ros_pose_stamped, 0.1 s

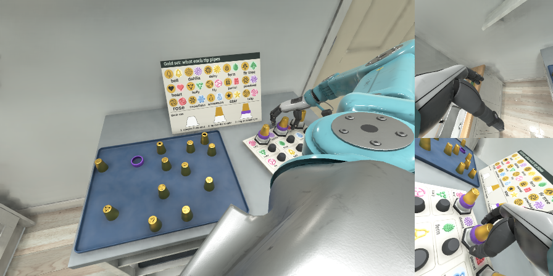R 213 -718 882, 0 0 -100, 97 24 0, 60, tips 15 9 124, 21 84 126, 4 84 126. L 521 225 1426, 0 0 -100, -100 0 0, 96, tips 15 12 123, 21 -106 124, 4 -106 125. Base. Head -52 46. Camera 105 -64 1404, 43 -55 -72, -79 -62 0
right_pose: {position: {x: 0.2129, y: -0.7176, z: 0.8820}, orientation: {x: 0.616, y: 0.787, z: 0.000, w: 0.000}}
right_gripper: {position: 0.0600}
right_thumb: {thumb_x: 0.0153, thumb_y: 0.0092, thumb_z: 0.1243}
right_index: {index_x: 0.0207, index_y: 0.0840, index_z: 0.1255}
right_middle: {middle_x: 0.0044, middle_y: 0.0844, middle_z: 0.1256}
left_pose: {position: {x: 0.5208, y: 0.2252, z: 1.4264}, orientation: {x: 0.707, y: -0.707, z: -0.002, w: 0.001}}
left_gripper: {position: 0.0960}
left_thumb: {thumb_x: 0.0152, thumb_y: 0.0120, thumb_z: 0.1231}
left_index: {index_x: 0.0212, index_y: -0.1057, index_z: 0.1242}
left_middle: {middle_x: 0.0041, middle_y: -0.1062, middle_z: 0.1253}
base: {forward: 0.0000, left: 0.0000, turn_left: 0.000}
head: {pan: -0.907, tilt: 0.803}

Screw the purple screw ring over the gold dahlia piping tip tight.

right_pose: {position: {x: 0.2125, y: -0.7162, z: 0.8819}, orientation: {x: 0.598, y: 0.801, z: -0.001, w: 0.000}}
right_gripper: {position: 0.0599}
right_thumb: {thumb_x: 0.0154, thumb_y: 0.0093, thumb_z: 0.1243}
right_index: {index_x: 0.0207, index_y: 0.0840, index_z: 0.1256}
left_pose: {position: {x: 0.5205, y: 0.2258, z: 1.4264}, orientation: {x: 0.707, y: -0.707, z: -0.001, w: 0.001}}
